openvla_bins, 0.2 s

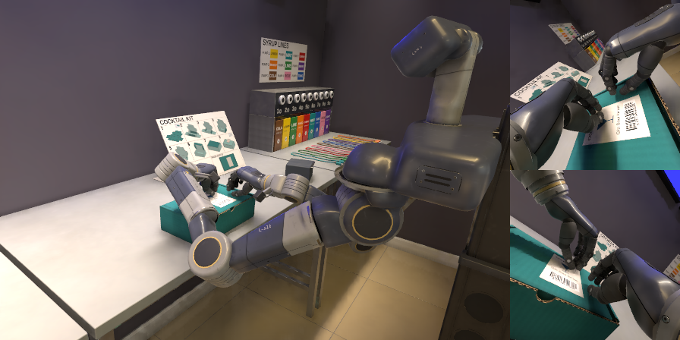R -73 67 1045, -57 51 64, -51 -83 21, 5, tips 13 37 124, 21 57 125, 4 57 125, -12 58 121, -27 60 109. L -140 67 1042, 12 71 69, -32 69 -65, 1, tips 19 -40 123, 21 -57 125, 4 -57 126, -12 -57 121, -27 -59 109. Base. Camera 1368, 4 -95 -31

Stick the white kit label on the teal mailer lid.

128 128 128 128 128 128 51 129 128 128 128 128 128 128 128 128 128 128 128 128 128 128 123 130 121 128 128 128 36 129 128 128 128 128 128 128 128 128 128 128 128 128 128 128 128 128 128
